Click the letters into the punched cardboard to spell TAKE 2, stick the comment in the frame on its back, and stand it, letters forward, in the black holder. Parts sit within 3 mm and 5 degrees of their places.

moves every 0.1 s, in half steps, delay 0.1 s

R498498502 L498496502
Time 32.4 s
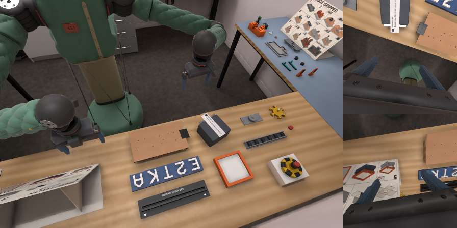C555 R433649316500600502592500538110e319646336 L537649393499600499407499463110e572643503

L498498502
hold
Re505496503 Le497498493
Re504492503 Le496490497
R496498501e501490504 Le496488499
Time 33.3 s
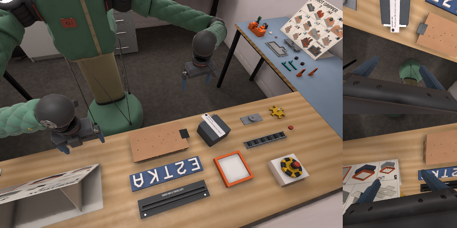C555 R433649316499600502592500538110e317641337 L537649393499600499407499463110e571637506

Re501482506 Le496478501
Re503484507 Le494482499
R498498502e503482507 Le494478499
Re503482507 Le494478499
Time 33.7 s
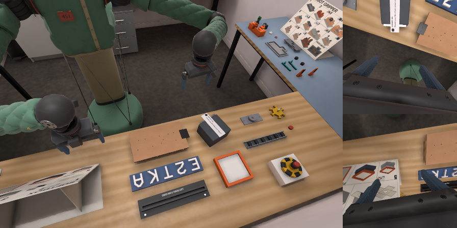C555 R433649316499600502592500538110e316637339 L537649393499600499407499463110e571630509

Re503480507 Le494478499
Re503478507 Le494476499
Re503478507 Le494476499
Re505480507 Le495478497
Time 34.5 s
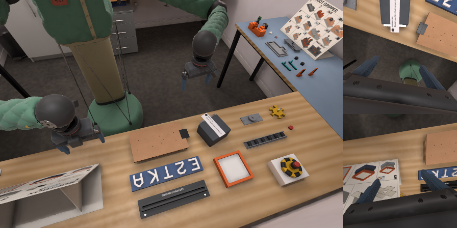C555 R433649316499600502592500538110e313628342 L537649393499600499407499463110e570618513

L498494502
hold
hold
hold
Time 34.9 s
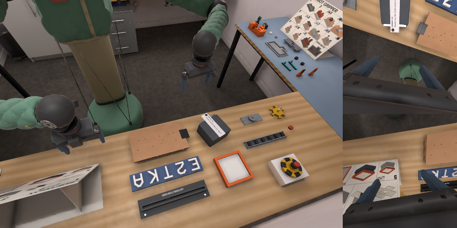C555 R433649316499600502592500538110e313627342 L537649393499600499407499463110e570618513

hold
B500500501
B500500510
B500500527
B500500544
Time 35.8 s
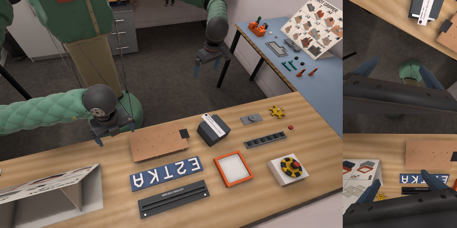C555 R468649330499600502583500555110e349627332 L555649425499600499416499446110e564617553

B500500531
hold
hold
hold
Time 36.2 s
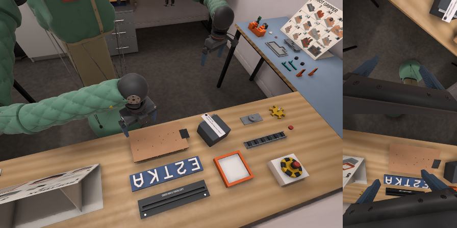C555 R481649336499600502579500561110e358627330 L560649438499600499420499440110e561618562

hold
hold
hold
hold
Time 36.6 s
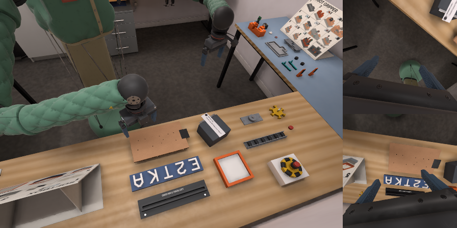C555 R481649337499600502579500561110e358627331 L561649438500600499420499440110e561618563

hold
R522510515492492500460e530474494
R547522528485482501460e552440486
R564528538480476500460e569444494
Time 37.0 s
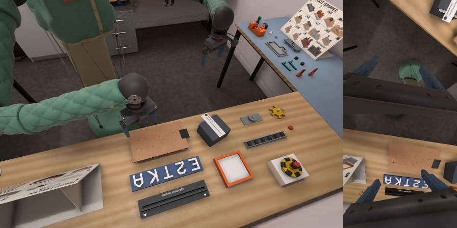C555 R485651339499600498576503565110e363621329 L560649438500600499420499440110e561618562

R569534541476472499460e578474510
R568534545475470501460e582492519
R567528542475470501469
R559522539475472501500
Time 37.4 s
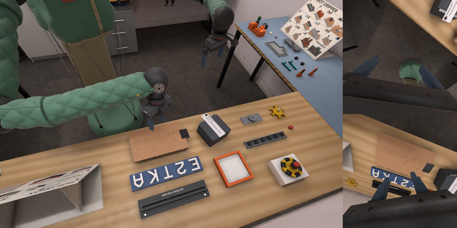C555 R501658348499598480561516578036e379616331 L561649438500600499420499440110e561618562

R556524538475472501500
R553522539473472501500
R551518539473472501500e565486523
R551516539475470501500
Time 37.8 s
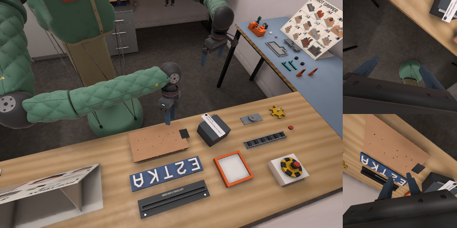C555 R514664356504592462543533584036e393614335 L560649438500600499420499440110e561618562

R550516537475470501500
R548514536475472501500
R544510535475474501500
R543510537473472503500
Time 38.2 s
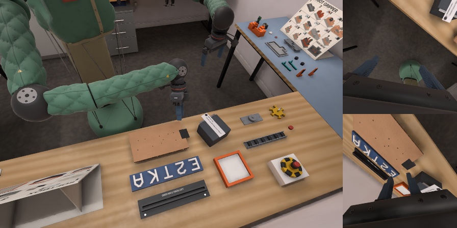C555 R526668365512584447524550583036e405611341 L560649438500600499420499440110e561618562

R542510533473472503500e557482530
R540508533475472503500
R538506534475472503500e545502532
R536504534473472503500e542508533
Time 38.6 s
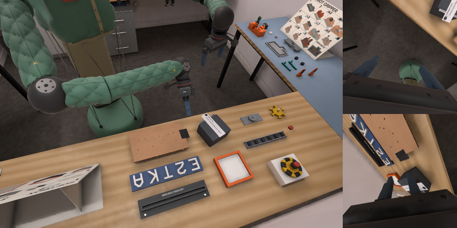C555 R536670373523572435505566575036e415608346 L560649438500600499420499440110e561618562

R533502529473474503500e545496532
R533500529473474503500
R532500531474474505500
R530500533473472505500
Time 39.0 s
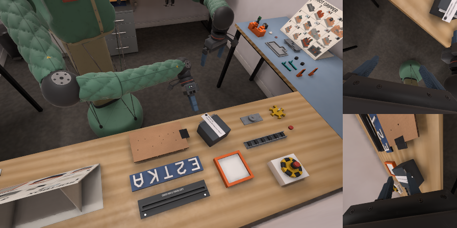C555 R544672380535559427489580559036e423605351 L560649438500600499420499440110e561618562

R528500530473474505500
R523500525477478503500
R518498520483482503500e532486525
R508498510489490502500e519492516
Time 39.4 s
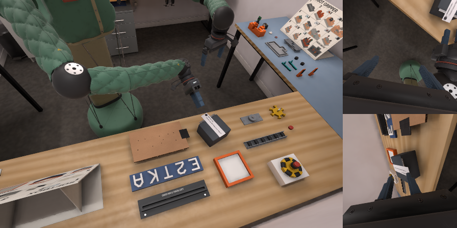C555 R550673387546546424477589540036e430601355 L560649438500600499420499440110e561618562

R502496502
hold
hold
hold
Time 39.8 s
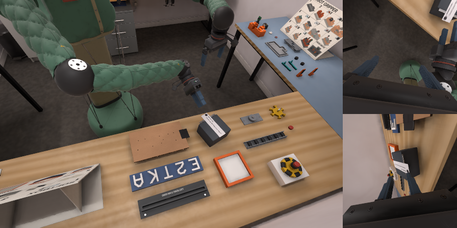C555 R551673387548545424475590537036e430601356 L560649438500600499420499440110e561618562

hold
R495494503
hold
R496494501
hold
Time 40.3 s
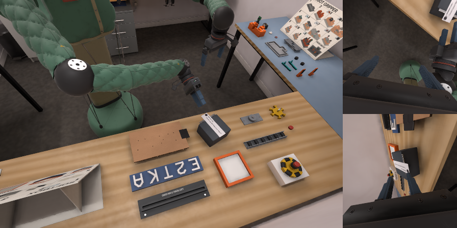C555 R551673388548545424475590537036e430600356 L560649438500600499420499440110e561618562

hold
R501520494
R506542489
R509548484
R511540478e507528516
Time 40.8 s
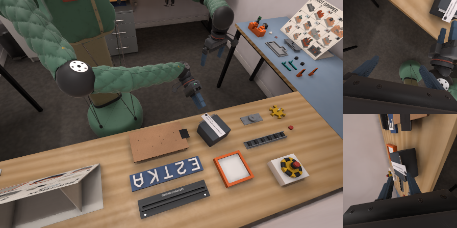C555 R552679386548545424475590537036e430605357 L560649438500600499420499440110e561618562

R514524472e509516514
R516506473e506508509
R510498480e508508510
R504496491
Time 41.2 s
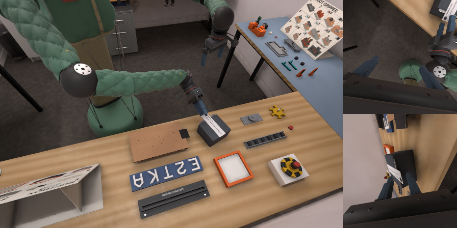C555 R556684380548544424475590537036e431606358 L560649438500600499420499440110e561618562

R500496498
hold
R496496501500500500465
hold
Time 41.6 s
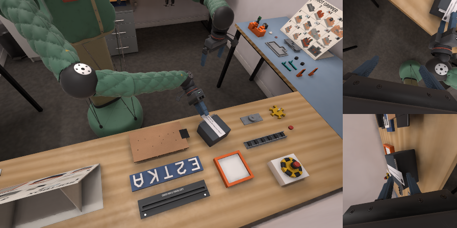C555 R556684379548545424475589537036e431606358 L560649438500600499420499440110e561618562

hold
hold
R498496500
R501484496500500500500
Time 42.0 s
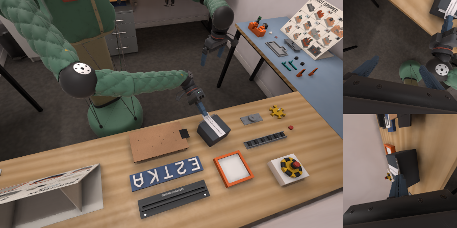C555 R556683379548544424476590536000e431606358 L560649438500600499420499440110e561618562

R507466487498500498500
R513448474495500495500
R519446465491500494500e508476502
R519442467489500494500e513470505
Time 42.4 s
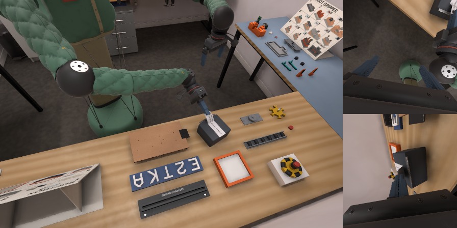C555 R559675375549540423478592533000e431601356 L560649438500600499420499440110e561618562

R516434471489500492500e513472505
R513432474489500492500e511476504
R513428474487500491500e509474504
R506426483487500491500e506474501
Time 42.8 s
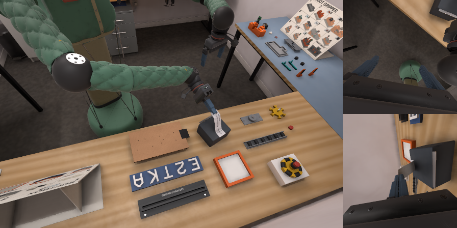C555 R563661368551530420483595525000e431593355 L560649438500600499420499440110e561618562

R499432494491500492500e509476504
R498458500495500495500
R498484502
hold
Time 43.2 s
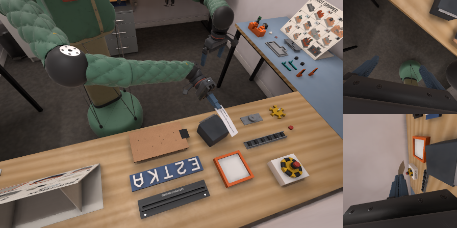C555 R563652368552525418486597521000e431588354 L560649438500600499420499440110e561618562

hold
R472486486498490498500
R446474473499480496500
R424466460499472496500e416462430
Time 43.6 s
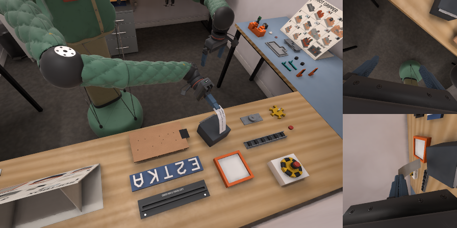C555 R558650365558524422486597519000e423585347 L561649438499600499420499440110e561618562

R415466458499466496500e401458427 L493498496500498500460
R413462456499466494500e388460428 L489508475497492505500
R417462456499466494500e385466436 L482518449496484509500
R417462456499466496500e379468443 L472528425495476513500
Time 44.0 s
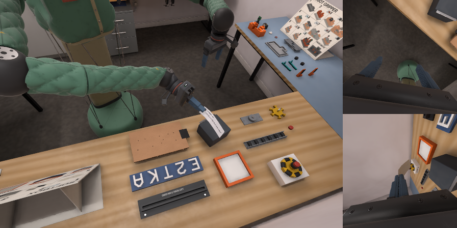C555 R539642356577520439486598515000e398574332 L558651433496600497424495435070e561621557

R411460455499466496500e368464446 L467530410493472515500
R408456459497466495500e368472457 L462530406495474513500
R406454462497466495500e364478464 L458528408497474514500
R407454467499468496500e365486472 L453530409498474512500
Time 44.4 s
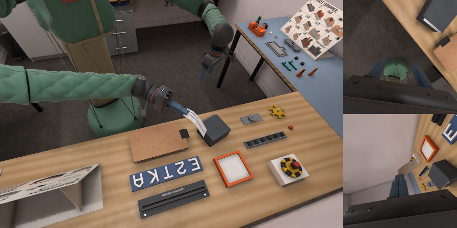C555 R520634348590517459486598510000e367567322 L550658412486599493440485421070e559634539

R408448469499468496500e365492481 L453528409498476510500
R408452471496468497500e364502488 L455528411500478508500
R406454469496470497500e358514493 L457526410502478509500
R408454471498470498500e361526502 L454528413505478507500e471534400
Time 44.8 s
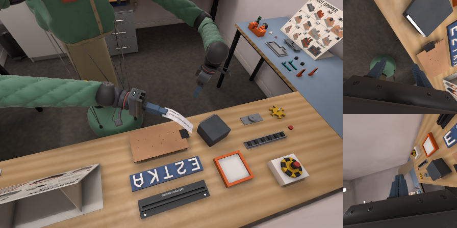C555 R499624341597514480486599505000e335565320 L540665392480597491456482412070e554643520

R408448471498470498500 L452528417505478505500e471534402
R403452476498472500500 L450532416505478505500
R406448481496474499500 L455520419504480503500
R421458486496480499500 L460522435504484501500
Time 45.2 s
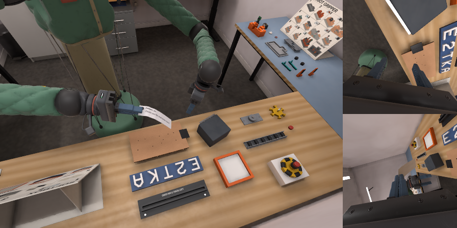C555 R479614336599513500487599501000e304574324 L530671374477597491472485405070e547649501

R443468490498486500500 L473518454504488499500
R460472498498490500500 L481512463504490501500
R463476501498490500500 L483512466502490500500
R449466500498488500500 L475514454502486498500
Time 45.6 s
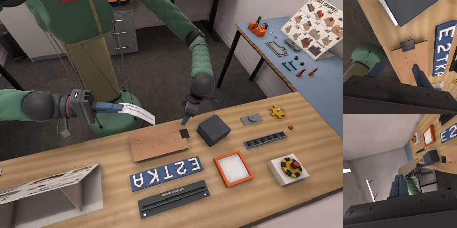C555 R468608334599514509486599498000e289588330 L524675364478597493480488403070e543651491

R423452497498484502500e437564536 L465520434507482497500
R407438497500482502500e433534537 L456520415509478498500
R406436501500482502500e438514534 L459520412507478495500
R409434508499486504500e440492533 L463522411508476491500
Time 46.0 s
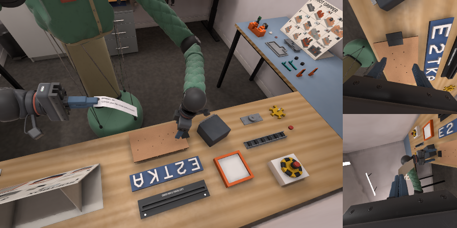C555 R448597332597516520485599496000e272594339 L515681346481598496495494400070e534652473

R415430515499488506500 L471518412508476489500
R425436519499490506500 L473518411507476487500
R434446521499494506500 L478518410505474487500
R456462517499496504500 L482516407503474484500
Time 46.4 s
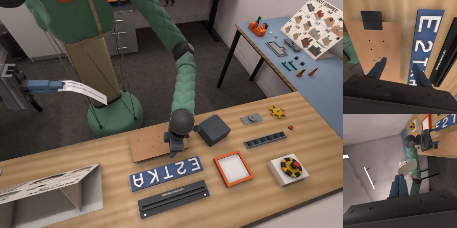C555 R431585336594520526481598494000e259586347 L509685326490599499514500401070e523648453

R480480510 L487512403502474482500e436452393
L494520421501480484500
L497538453500488490500
L501538486
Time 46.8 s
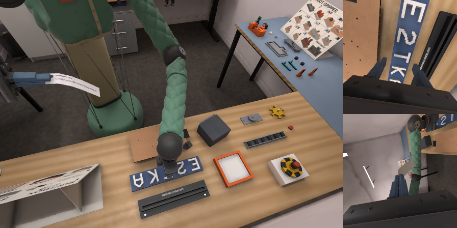C555 R428583336594521527480598494000e257585349 L507692309500600501528501404070e511641437

L502516500
L501500504498500498500
hold
hold
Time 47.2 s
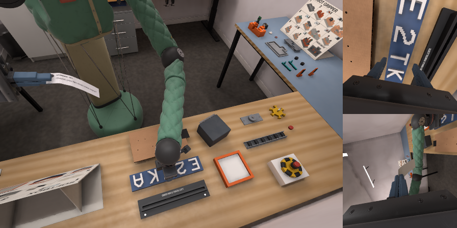C555 R429582337594521527480598493000e257585349 L507694309501600500528500404070e511642437

hold
R502498502 L502496502
R505498503 L503494505
L503494507
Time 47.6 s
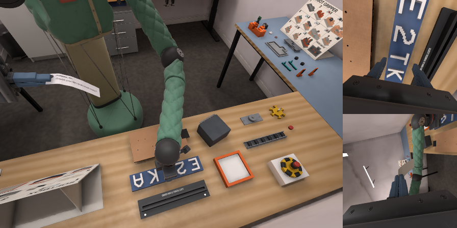C555 R429583336594521527480598494000e257585349 L507694309501600500528500404070e511642437

R503496505
hold
hold
L499512504
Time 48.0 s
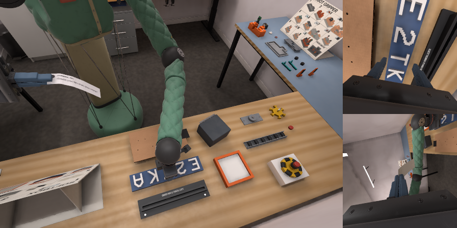C555 R429583336594521527480598493000e257585349 L507694309501600500528500404070e511642437

L501528504
L501534504
L499528504
L499516504
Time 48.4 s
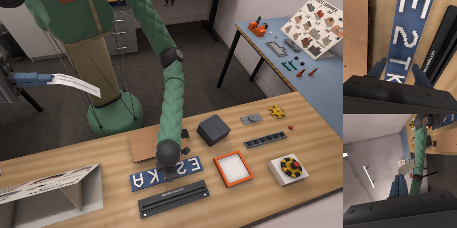C555 R429583336594521527480598494000e257585348 L507701309501600500528500404070e509644437

L499506504
hold
hold
L500496502498500500460
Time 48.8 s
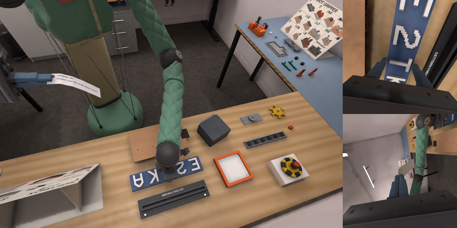C555 R429583336594521527480598493000e257585348 L507702309501600500528500404070e509645438

L500496502498500500460
L501496504500500502460
L501496504500500502460
L499496504500500500490
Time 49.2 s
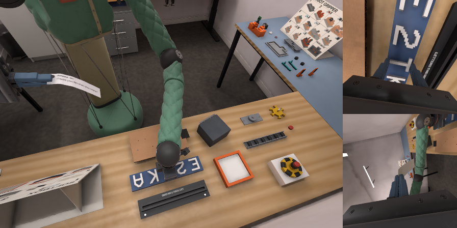C555 R429583336594521527480598494000e257585348 L507702309501600499528499404053e509645438

L499496504500500500490
L500492502500500500490
L501472504
L502450511e508478489
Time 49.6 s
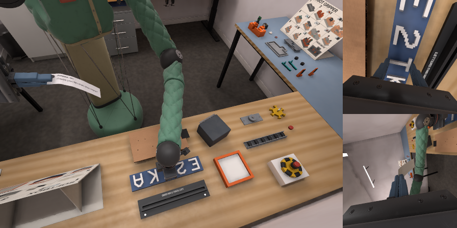C555 R429583336594521527480598494000e257585348 L507700310501600500528499404053e510645438

L507444536
L513452564
L516474583
L516490591
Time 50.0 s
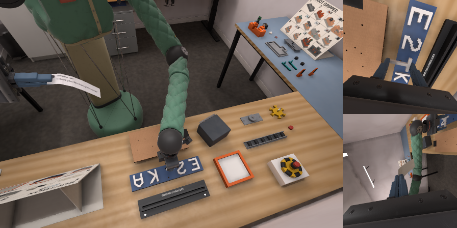C555 R429583336594521527480598493000e257585348 L510691321501600499528498404053e519647449

L515502595
L515502595e535524570
L517498595e537518571
L518498591
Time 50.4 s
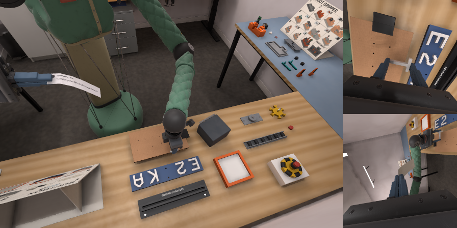C555 R429583336594521527480598494000e257585349 L514691341501600499528499404053e529653467

L515506575
L510514553
L502510529
hold
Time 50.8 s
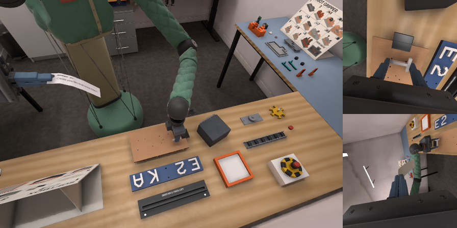C555 R429583336594521527480598493000e257585349 L516693352501600499528499404053e532657478

L500498502
hold
hold
L500502502
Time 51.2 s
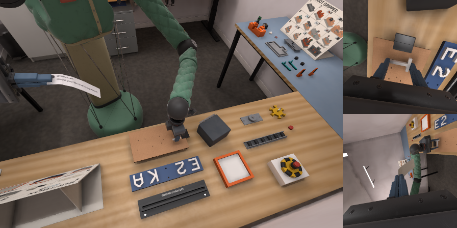C555 R429583336594521527480598494000e257585349 L516693352501600500528499404053e532657478

L498508502
L496506501
L496500499
L498498500
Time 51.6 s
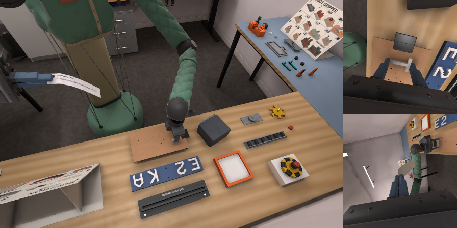C555 R429583336594521527480598494000e257585349 L515695352501600499528499404053e532657477

L502498500
L504500503
L503500505
L500500508
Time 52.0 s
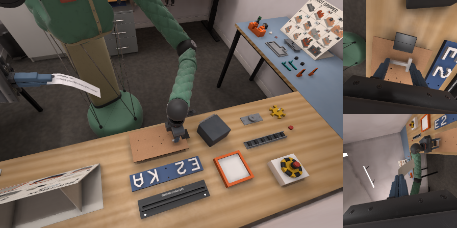C555 R429583336594521527480598494000e257585349 L516695352501600500528499404053e532657477

L496498507
L497502504
L500508500
L502508500
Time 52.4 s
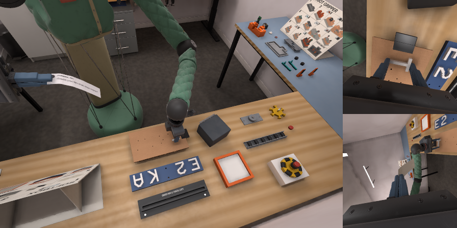C555 R429583336594521527480598493000e257585349 L515696352501600500528499404053e532658478

hold
L500496502
L500488502
L500486502
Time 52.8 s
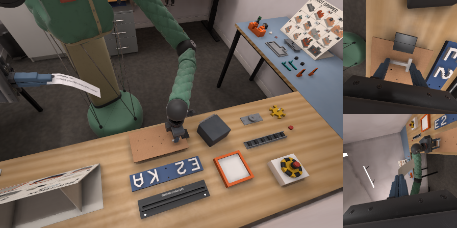C555 R429583336594521527480598494000e257586348 L516695352501600500528499404053e532658477

L499490504
hold
hold
hold
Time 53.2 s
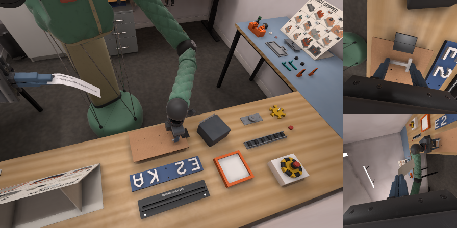C555 R429583336594521527480598493000e257585349 L515694352501600500528499404053e532657478

hold
L500500502
L500504502500500500516
hold
hold
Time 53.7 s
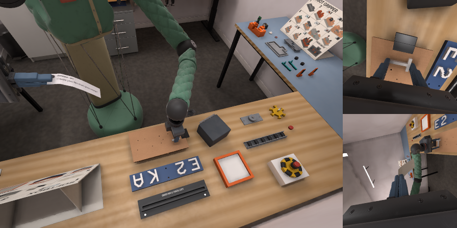C555 R429583336594521527480598494000e257585349 L515695352501600500528499404053e531658477

hold
L498494502
L493478493
L484464478e494482460
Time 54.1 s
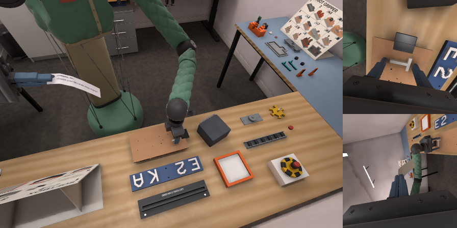C555 R429583336594521527480598493000e257585349 L515695352501600500528500404069e531657476

L465474452e478482436
L451492431e460488418
L441496419e447486408
L445494419e447482410
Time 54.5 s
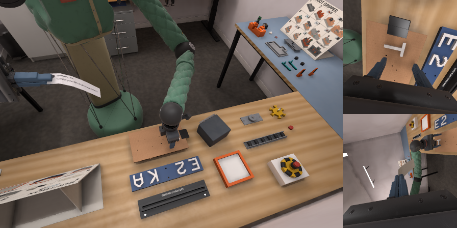C555 R429583336594521527480598494000e257585349 L506691340501600500528500404069e525654462

L445496421e443480411
L443496421e441476410
L443496421
L446498424
